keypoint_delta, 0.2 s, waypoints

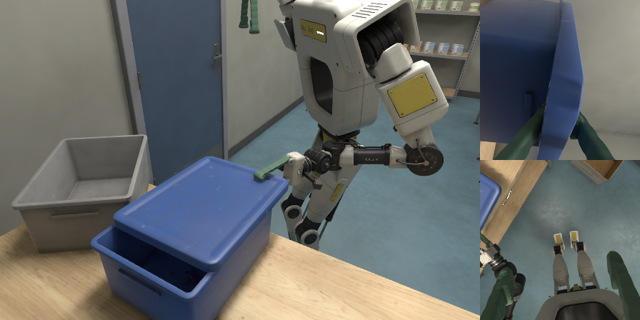R 31 139 1155, 0 100 0, -24 0 97, 124. L 59 508 776, -81 -7 -58, 6 -100 5, 8. Camera 680, 0 49 87, 100 -1 0

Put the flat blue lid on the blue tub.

R500500500 L500500500502464502497536499
